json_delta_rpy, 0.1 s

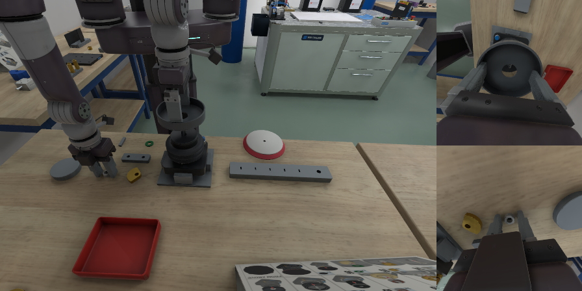R 374 -272 15, 0 0 -100, -34 -94 0, 36. L 411 -27 214, 0 0 -100, 94 -34 0, 92. Base. Camera 851 -71 499, -69 23 -68, 30 95 2

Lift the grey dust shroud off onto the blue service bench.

{"left": {"position": {"x": 0.2, "y": -0.2, "z": 0.8}, "grip": 1.00}}
